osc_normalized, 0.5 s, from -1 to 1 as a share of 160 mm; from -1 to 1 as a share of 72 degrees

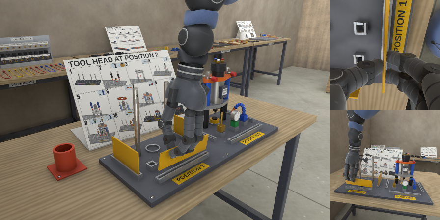R 646 -18 897, 2 18 -98, -98 -18 -5, 0, tips 0 -12 176, 15 9 178, -15 10 178. Base. Camera 180 291 1213, 80 -48 -36, -51 -86 0

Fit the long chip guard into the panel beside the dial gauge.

[0.067, -0.607, 0.115, 0.003, 0.009, -0.001, 1.00, 0.000, 0.000, 0.000, 0.000, 0.000, 0.000, 0.000, 0.000, 0.000, 0.000, 0.000, 0.000]
